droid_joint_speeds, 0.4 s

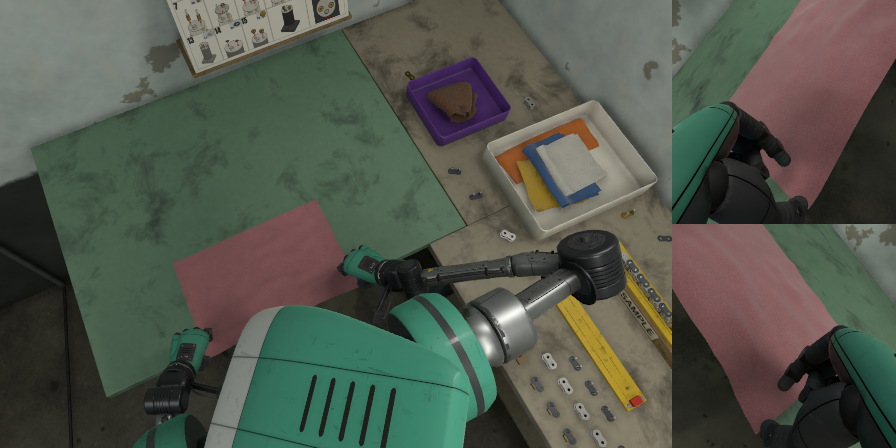R joints 21 90 -68 140 -1 -30 68, 298 -205 848, 11 6 -99, 86 49 12, 17, tips 15 25 124, 15 69 126, 7 44 74, -10 40 66, -21 39 60. L joints -35 29 -2 141 26 -54 -7, 296 163 847, 10 -6 -99, -86 49 -11, 17, tips 15 -24 124, 15 -70 126, 6 -43 74, -10 -40 66, -21 -39 60. Torso joints 311. Base. Camera -14 -11 2042, 35 -17 -92, -45 -90 0

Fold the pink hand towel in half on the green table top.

[-0.21, 0.07, -0.33, -0.14, -2.31, -0.10, 1.90, 0.83, 0.000, 0.000, 0.000, 0.000, 0.000, 0.000, 0.000, 0.000, 0.000, 0.000, 0.000, 0.000, 0.000, 0.000, 0.000, -0.58, 0.17, 0.15, -0.11, 0.35, 1.22, -0.35, 0.82, 0.000, 0.000, 0.000, 0.000, 0.000, 0.000, 0.000, 0.000, 0.000, 0.000, 0.000, 0.000, 0.000, 0.000, 0.000, 0.000, 0.000, 0.000, 0.000]
